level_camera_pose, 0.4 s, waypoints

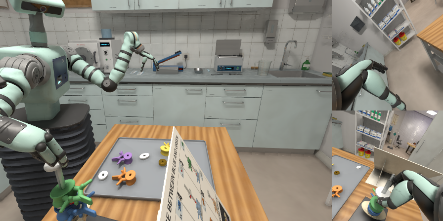R -206 211 285, 11 92 39, 95 2 -31, 16, tips 13 19 104, 13 59 106, 5 36 57. L -101 196 1156, 0 100 0, -98 0 -19, 81, tips 13 10 103, 18 -89 104, 3 -90 105. Base. Camera 1305, 0 37 93, 100 1 0
R448553321511592539595502469016t500500500i500500500m500500500 L475549539500600500402500481081t500500500i500500500m500500500 B500500500

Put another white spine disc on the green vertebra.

R448556321511592539595502469001t500503499i501496499
